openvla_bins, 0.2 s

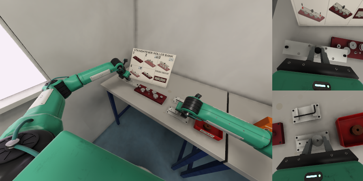R 321 153 614, 28 39 88, 80 42 -44, 39. L -73 -106 821, 30 37 88, 80 41 -44, 21. Base. Camera 579, 0 -73 -68

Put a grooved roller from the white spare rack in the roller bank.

107 100 130 128 128 128 68 128 128 128 128 128 128 1 128 128 128
